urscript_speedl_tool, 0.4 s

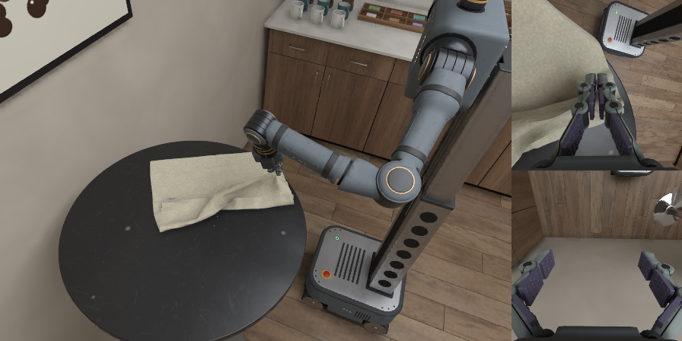R 371 491 1387, 0 100 0, -38 0 -93, 106. L 98 766 726, 25 93 28, 97 -22 -13, 2. Camera 1908, 4 73 69, 100 -5 0

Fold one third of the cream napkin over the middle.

speedl(in_tool([0.001, 0.000, 0.000, 0.00, 0.00, 0.00]), a=5) # right
rq_move(0) # right
speedl(in_tool([-0.039, 0.005, -0.093, -0.04, 0.53, 0.44]), a=5) # left
rq_move(247) # left
